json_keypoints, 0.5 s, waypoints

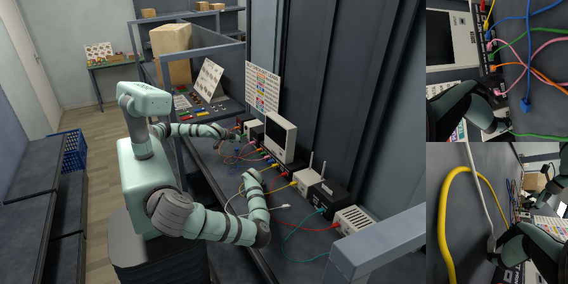R 519 72 14, 69 -3 -72, 4 100 0, 1, tips 13 30 104, 13 49 105, 6 38 53. L 523 389 70, 36 61 -71, -86 51 0, 21, tips 13 -16 104, 13 -62 105, 6 -37 62. Base. Camera -13 -774 882, 27 80 -53, 93 -36 -7
{"right": {"points": [435.7, 76.0, 100.6, 518.3, 61.6, 14.1, 519.2, 82.8, 14.0], "thumb": [12.5, 29.9, 103.5], "index": [13.3, 49.3, 104.7], "middle": [5.8, 38.2, 52.6]}, "left": {"points": [479.1, 315.9, 154.8, 505.4, 399.2, 70.0, 540.2, 378.4, 70.1], "thumb": [12.9, -16.3, 104.1], "index": [12.8, -61.8, 105.0], "middle": [5.7, -37.1, 61.9]}, "base": [0.0, 0.0, 0.000]}

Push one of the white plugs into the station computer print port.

{"right": {"points": [435.6, 75.8, 98.3, 518.2, 62.0, 11.8, 519.1, 81.9, 11.7], "thumb": [13.7, 39.7, 100.3], "index": [14.7, 39.3, 101.2], "middle": [5.8, 37.8, 53.3]}, "left": {"points": [479.0, 315.8, 154.8, 505.5, 399.0, 70.0, 540.1, 378.3, 70.1], "thumb": [13.2, -16.1, 104.1], "middle": [5.7, -37.1, 62.0]}}
